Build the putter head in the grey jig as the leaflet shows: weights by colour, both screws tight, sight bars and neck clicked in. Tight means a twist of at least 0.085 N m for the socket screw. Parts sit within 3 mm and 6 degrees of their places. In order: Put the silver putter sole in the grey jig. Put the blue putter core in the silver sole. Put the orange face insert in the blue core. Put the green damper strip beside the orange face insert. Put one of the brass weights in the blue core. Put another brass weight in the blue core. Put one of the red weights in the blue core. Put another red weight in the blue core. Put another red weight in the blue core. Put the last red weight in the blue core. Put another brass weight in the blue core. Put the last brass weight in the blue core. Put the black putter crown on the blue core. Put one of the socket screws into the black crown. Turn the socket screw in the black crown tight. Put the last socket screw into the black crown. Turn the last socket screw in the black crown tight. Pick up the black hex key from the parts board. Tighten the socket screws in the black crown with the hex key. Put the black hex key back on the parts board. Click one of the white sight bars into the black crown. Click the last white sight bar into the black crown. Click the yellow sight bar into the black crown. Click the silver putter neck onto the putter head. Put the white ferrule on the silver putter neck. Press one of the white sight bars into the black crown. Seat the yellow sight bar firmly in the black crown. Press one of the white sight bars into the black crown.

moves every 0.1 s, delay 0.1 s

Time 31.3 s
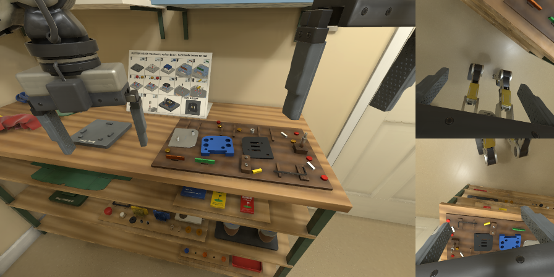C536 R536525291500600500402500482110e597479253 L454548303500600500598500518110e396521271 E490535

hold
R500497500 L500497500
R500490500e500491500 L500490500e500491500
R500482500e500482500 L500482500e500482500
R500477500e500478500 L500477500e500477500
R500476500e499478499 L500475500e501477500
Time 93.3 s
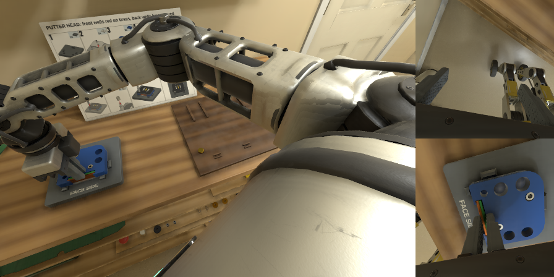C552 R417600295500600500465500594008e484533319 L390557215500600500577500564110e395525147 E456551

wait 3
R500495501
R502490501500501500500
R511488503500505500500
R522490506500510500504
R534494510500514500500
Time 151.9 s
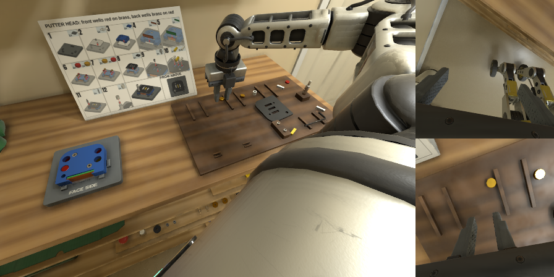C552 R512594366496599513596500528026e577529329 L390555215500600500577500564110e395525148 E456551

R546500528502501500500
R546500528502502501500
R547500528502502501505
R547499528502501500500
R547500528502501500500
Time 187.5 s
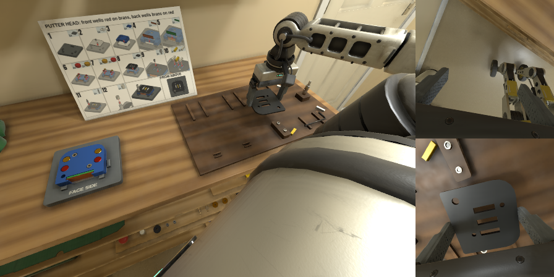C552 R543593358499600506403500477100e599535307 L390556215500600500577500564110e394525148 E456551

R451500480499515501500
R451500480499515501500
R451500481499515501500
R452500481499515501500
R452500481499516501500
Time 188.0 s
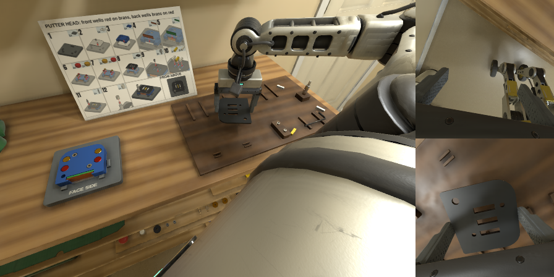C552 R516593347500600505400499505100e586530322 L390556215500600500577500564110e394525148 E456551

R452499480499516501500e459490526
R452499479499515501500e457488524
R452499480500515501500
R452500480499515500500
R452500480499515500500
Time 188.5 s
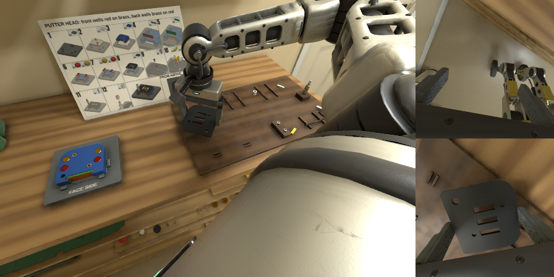C552 R487593335501600503407499536100e558524337 L390555215500600500577500564110e394525148 E456551

R452500481500515501500
R452500481500515501500
R452500481499515501500
R452500480499515501500e449496498
R452499480499515501500
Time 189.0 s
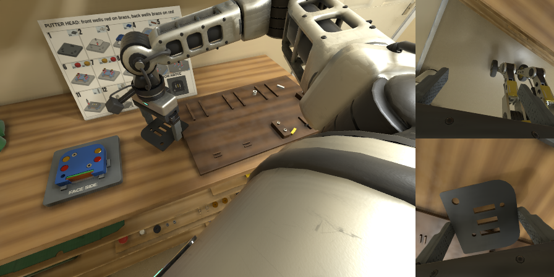C552 R461593324501600502421500561100e529523340 L390555215500600500577500564110e394525148 E456551

R452498481500515501500
R452499481500515501500
R452500481499515501500
R452500481499515501500
R452500481500515501500
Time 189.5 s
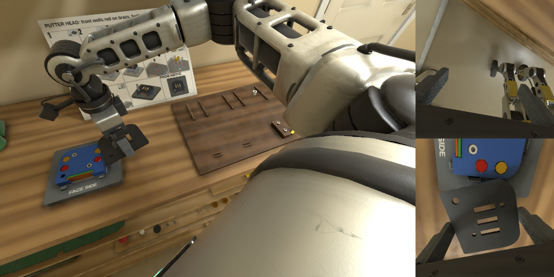C552 R434593314501600500441500581100e502524332 L390555215500600500577500564110e394525148 E456551

R453500481500515501500
R456501482500514501500
R465505486500512501500
R476509491500510501500
R488511497
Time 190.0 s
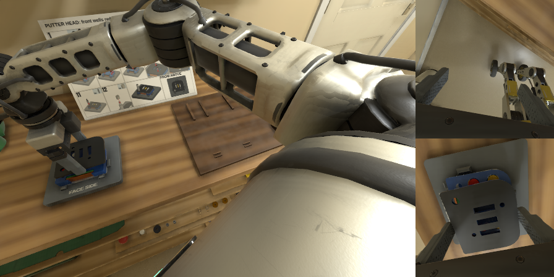C552 R415594305500600500462500592100e486527320 L390555215500600500577500564110e395525148 E456551

R497511500
R500506500500500500500
hold
hold
hold
hold
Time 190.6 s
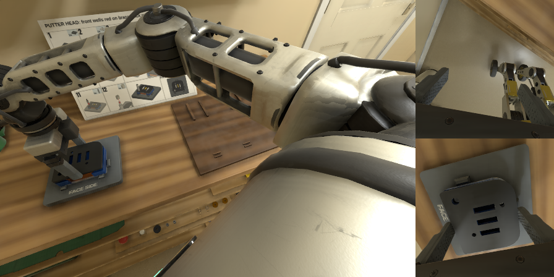C552 R413598305500600500464500593100e483530318 L390555215500600500577500564110e394525148 E456551

R500502501
R501503501
R501504500
R500503500
R500502499
R500501500500501500514
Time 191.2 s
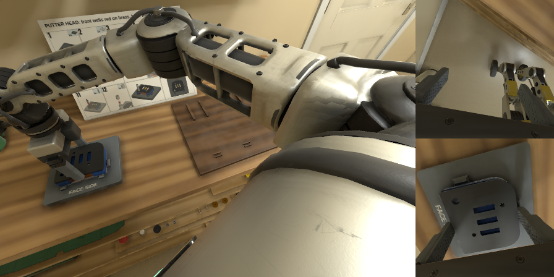C552 R413599305500600500464500593100e483531318 L390555215500600500577500564110e394525148 E456551

hold
hold
hold
hold
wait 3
R500494499500499500500
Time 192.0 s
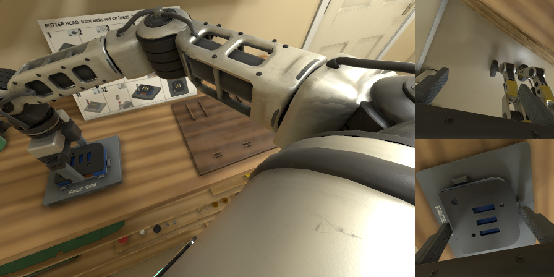C552 R413600305500600500465500594110e483531318 L390555215500600500577500564110e394525148 E456551

R502488500500498500495
R514486504500494500500
R528489507500489500493
R541494511500486500500
R549499513500485500493e544491530
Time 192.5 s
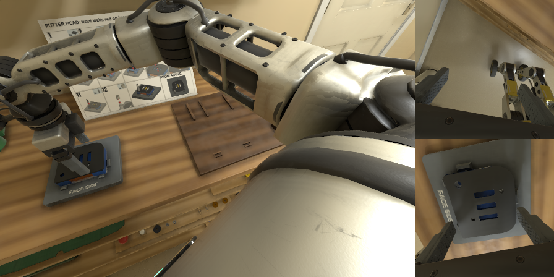C552 R419595306500600500457500590098e488527323 L390555215500600500577500564110e395525148 E456551

R552501514499484500500e546492527
R553501513499484499493
R552500513500484499500
R552500513500484499492
R553500513500484499500
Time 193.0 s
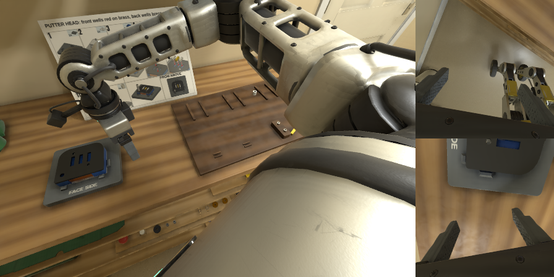C552 R446594314500600500432500573084e513524337 L390555215500600500577500564110e395525148 E456551

R553500514500484500493
R553500514500484500500
R553500514500484499493
R553500514500484499500
R552500514500484499493e557501489
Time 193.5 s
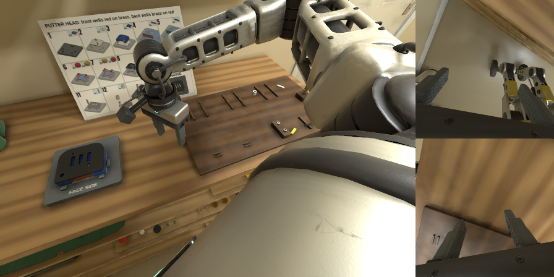C552 R478594322499600500412499547062e550525339 L390555215500600500577500564110e395525148 E456551

R553500514500484499500e557502483
R553500514500484499493e557507478
R553500514500484499500
R553501514500484499492
R552501514500484499500
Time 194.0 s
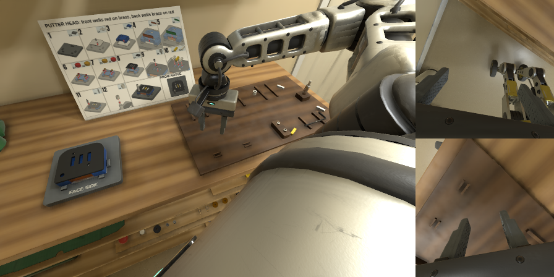C552 R504594329500600500402500521048e575528330 L390555215500600500577500564110e394525148 E456551

R552500514500484499493
R552500513500484499500
R552500513500484500493e533512456
R553500514500484500500e526514457
R552501513500484499494
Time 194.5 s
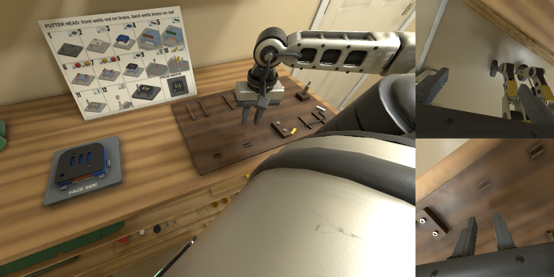C552 R535594337499600500401499489026e601536302 L390555215500600500577500564110e395525148 E456551

R546503512500485499500
R539504511500487499500
R524506507500491499500
R511508503501495500500
R503506501501497500500
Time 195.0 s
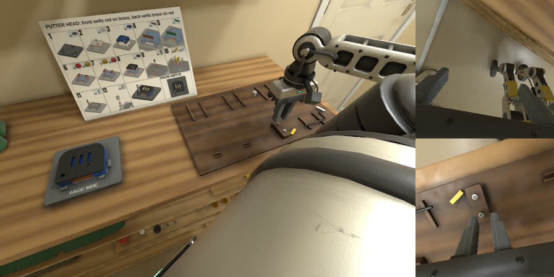C552 R555596342500600499405500467020e606537292 L390556215500600500577500564110e394525148 E456551

hold
hold
hold
hold
R499504500
R499509501
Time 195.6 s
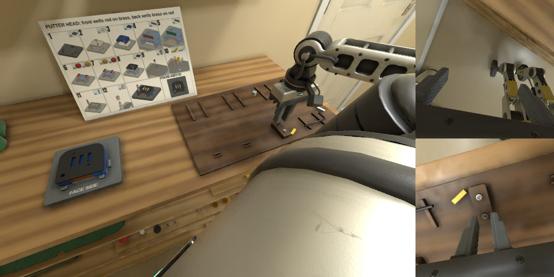C552 R556598342500600500406500465020e606537291 L390556215500600500577500564110e395525148 E456551

R500511501e499502502
R501510500e499503501
hold
R500501500
hold
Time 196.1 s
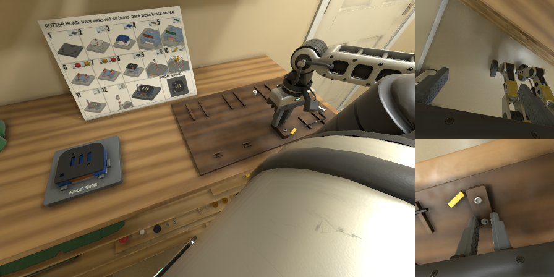C552 R555602342500600500406500465020e606537292 L390555215500600500577500564110e395525148 E456551

R500500500500500500480
hold
hold
hold
R500498500
R500495500
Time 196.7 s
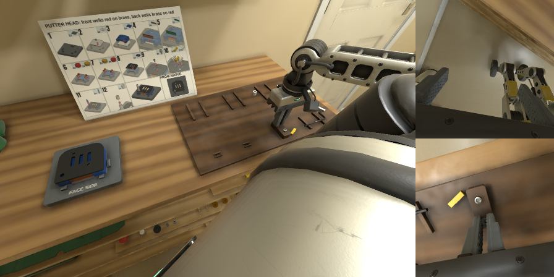C552 R556602342500600500406500465008e606537292 L390555215500600500577500564110e394525148 E456551

R500493500
R500492500
R500494499
hold
R500500500
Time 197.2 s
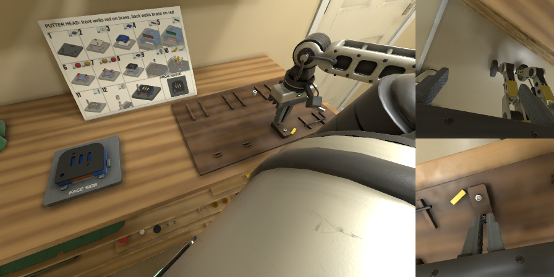C552 R555599342500600500406500465008e606537291 L390555215500600500577500564110e395525148 E456551

hold
hold
R499494500
R496488499500498500500
R486485497500496500500
R473485495500494500500e493501517
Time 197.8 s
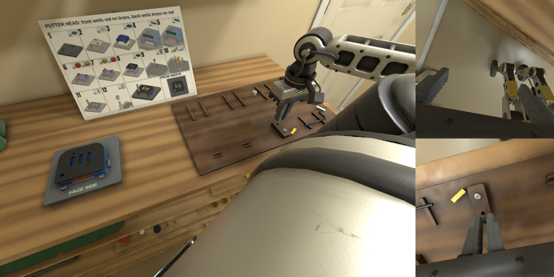C552 R553594342500600500407500462008e606536293 L390555215500600500577500564110e394525148 E456551

R460490492500493500500
R452496490499492500500
R449499489499492500500
R448499489500493500500
R447499489500493501500
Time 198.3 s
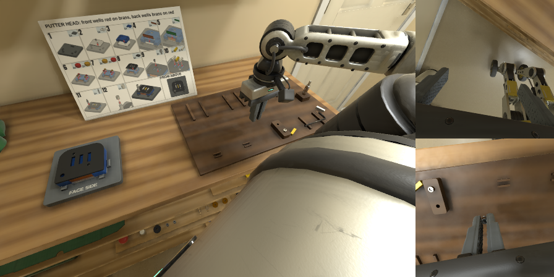C552 R528592336501600500413501450008e595533312 L390556215500600500577500564110e394525148 E456551

R447500488500492501500
R447500488500492500500
R447499488500493500500
R447498489500493501500e450487530
R448498490500492501500
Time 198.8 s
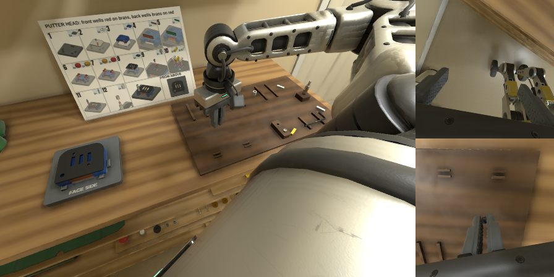C552 R499591330501600500421501438008e570526333 L390555215500600500577500564110e394525148 E456551

R448498490500492501500
R448500489500493501500
R449500489500493500500
R448500489500492500500
R447499488500492501500
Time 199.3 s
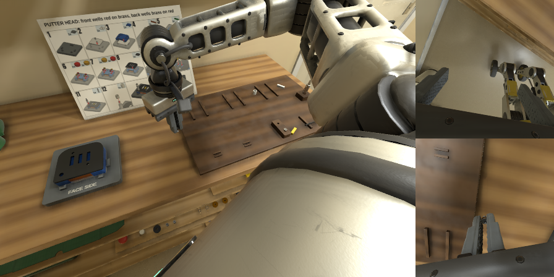C552 R470590324501600500431501427008e539522340 L390555215500600500577500564110e394525148 E456551

R447499488500493501500
R448500488500493501500e448498493
R449500489500492501500
R448499490500492501500
R448499489500493500500
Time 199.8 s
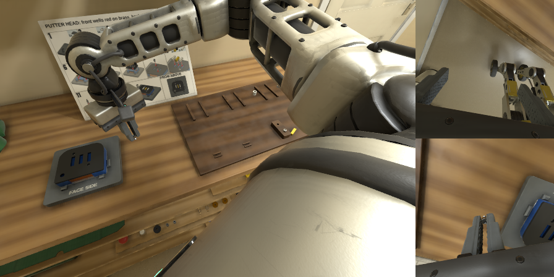C552 R442591317501600500442500418008e510523336 L390556215500600500577500564110e394525148 E456551

R447499489500493500500
R447499490501492501500
R448499491501492501500
R451500491500493501500
R460504493500494501500
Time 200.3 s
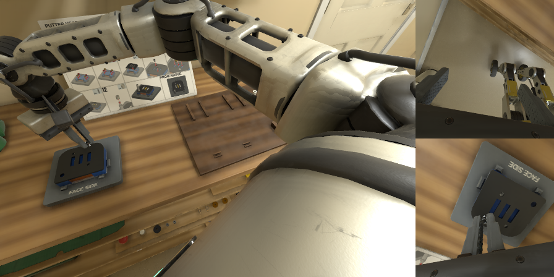C552 R413590311501600499454500411008e484527319 L390555215500600500577500564110e394525148 E456551

R470507496501495501500
R484510499501497501500
R495510501
R500507501
hold
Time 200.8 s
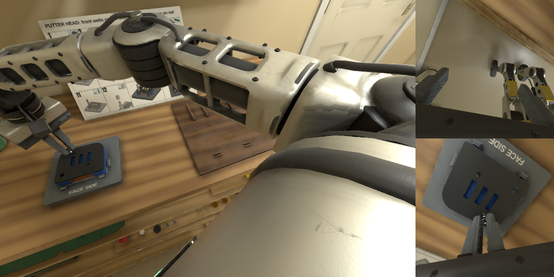C552 R405595309500600500458500409008e477531311 L390555215500600500577500564110e394525148 E456551

hold
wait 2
R501501502
R501503502
R501505501
R500505500
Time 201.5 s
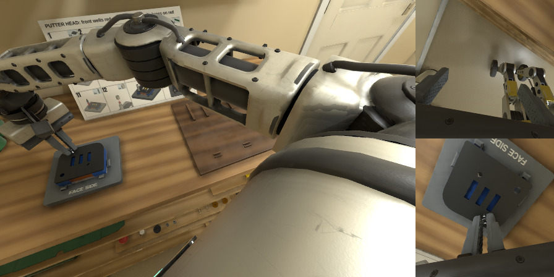C552 R405596310500600500458500409008e477531311 L390555215500600500577500564110e394525148 E456551

hold
hold
hold
R500502500
R500504500500503500500
R500503500500524500500
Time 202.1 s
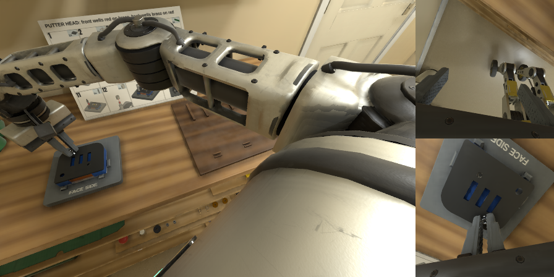C552 R405597310500600500458500409008e477532311 L390555215500600500577500564110e394525148 E456551

R500501501500546500500
R501501501500556500500
R501501501500557500500
R501501500500558500500
R501501500500558500500
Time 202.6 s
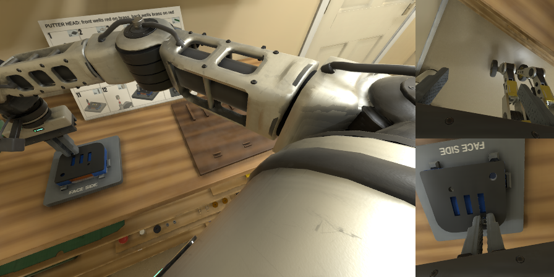C552 R405598310500600500403500475008e477532311 L390555215500600500577500564110e394525148 E456551

R501501500499558500500
R501501500500558500500
R501501500500558500500e499496499 Le500500501
R501501500500558500500
R501501500500558500500
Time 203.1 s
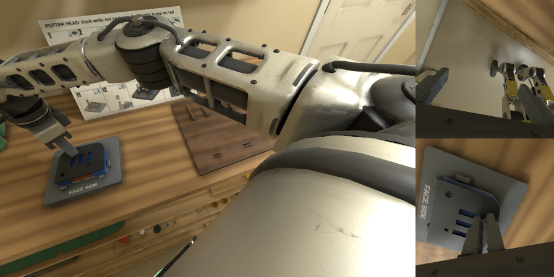C552 R405598310500600500426500567008e477531311 L390555215500600500577500564110e394525148 E456551

R501501500499558500500
R501501500499558500500
R501501500500558499500
R500501500500558499500
R500501500500558500500
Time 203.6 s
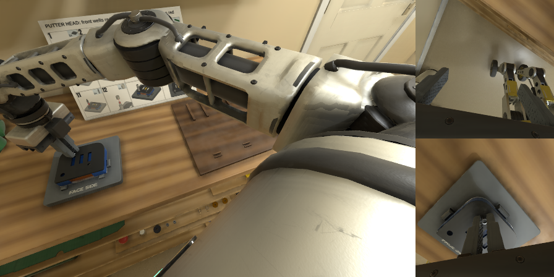C552 R406598310499600500525500597008e477530311 L390556215500600500577500564110e394525148 E456551

R500501500500558500500
R500501500500558500500
R500501500500558500500
R500501500500558500500
R500501500500558500500
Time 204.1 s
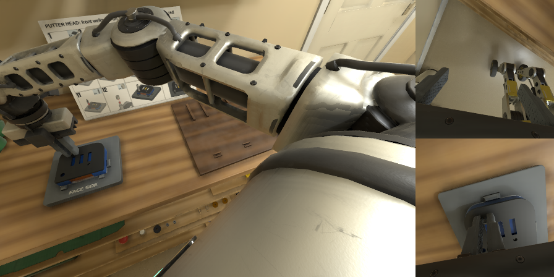C552 R406598310499600501599500511008e477529310 L390556215500600500577500564110e394525148 E456551

R500501501499558500500e498495497
R500501501499558500500
R500501501500554500500
R501501501500533500500
R501501500500512500514
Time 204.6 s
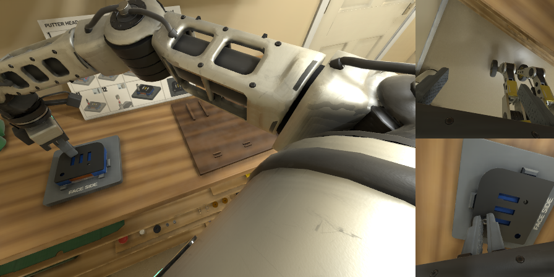C552 R405597310500600500562500421008e476526310 L390555215500600500577500564110e394525148 E456551

R501501500500502499509
R500500500
hold
R499500500500496500500
R500500500500476500500
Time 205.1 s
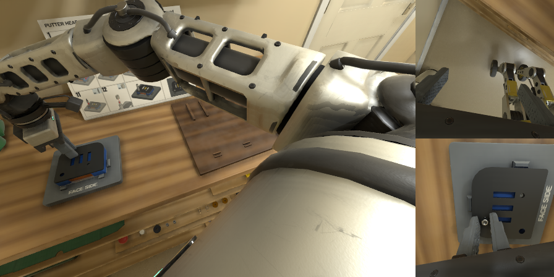C552 R406598310500600500558500419017e476527309 L390555215500600500577500564110e394525148 E456551

R500500500500454501500
R500500500500444501500
R500500500500442500500
R501500500500442500500
R500499500500442500500
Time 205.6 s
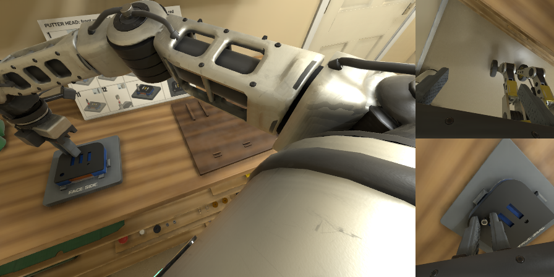C552 R406598310500600500600500495017e477528310 L390555215500600500577500564110e394525148 E456551

R501500500500442500500
R500500500500442500500
R500500500500442500500
R500500500500442500500
R500500500500442500500
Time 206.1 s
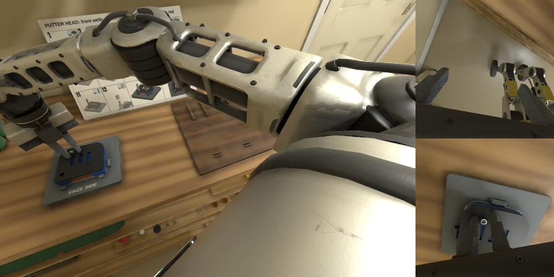C552 R406598310500600500551500586017e477530311 L390555215500600500577500564110e394525148 E456551

R500500501500442500500
R500499500500442501500
R500499500500442501500
R500500500500442500500
R500501500500442499500
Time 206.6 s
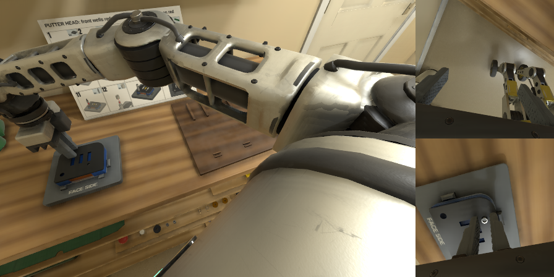C552 R406597310500600500456500590017e477530311 L390555215500600500577500564110e394525148 E456551

R500500500500442500500
R500500500500442500500
R500500500500442500500
R500500500500442500500
R500499500500443500500
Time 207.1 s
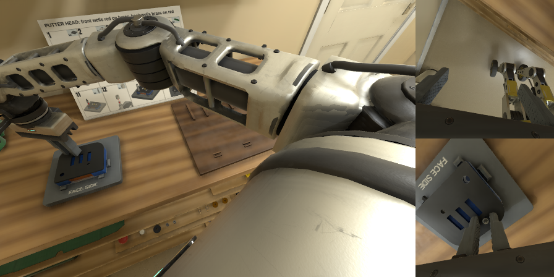C552 R406597310500600500400500502017e477532311 L390555215500600500577500564110e394525148 E456551

R500500500500443500500
R499500500500442500500
R499500500500446500500
R500500500500466500500
hold
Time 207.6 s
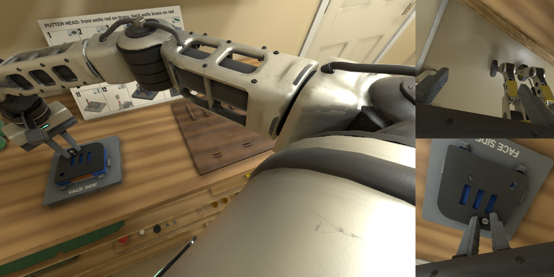C552 R406597310500600500455500411017e477532311 L390555215500600500577500564110e394525148 E456551

R500500500500498500500
hold
hold
hold
R499500499
hold
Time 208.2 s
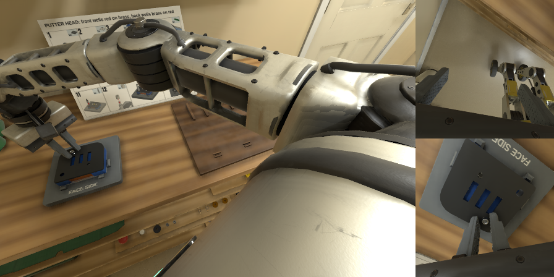C552 R405597310500600500459500409017e477532311 L390555215500600500577500564110e394525148 E456551

R500500500500500500483
hold
hold
hold
R500500500500504500500
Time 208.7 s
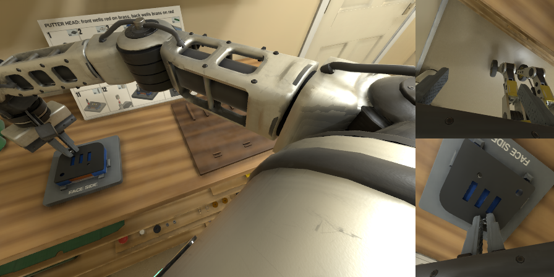C552 R405597310500600500459500409008e477532311 L390555215500600500577500564110e394525148 E456551

R500500500500524500500
R500500500500546500500
R500500500500556500500e498496499
R500500500500558500500
R500500499500558500500
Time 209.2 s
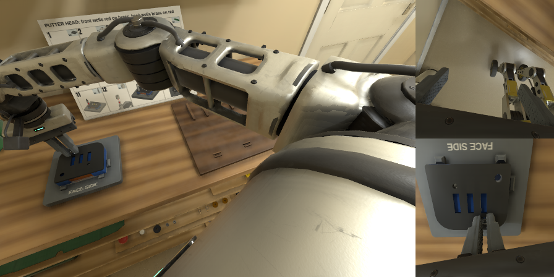C552 R405597310500600500406500465008e477531311 L390555215500600500577500564110e394525148 E456551

R500500499500558500500
R500500500500558500500
R500500500500558500500
R500500500500558500500
R500500500500558500500
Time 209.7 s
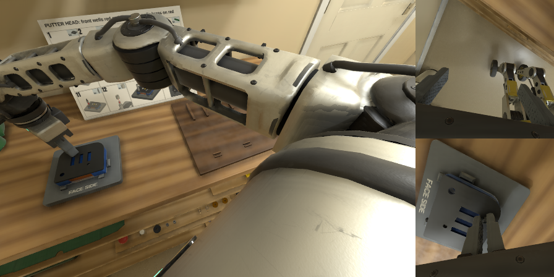C552 R405597310500600500419500559008e477531311 L390555215500600500577500564110e394525148 E456551

R500500500500558500500
R500500500500558500500
R500500500500558500500
R500500500500558500500
R500500500500558500500
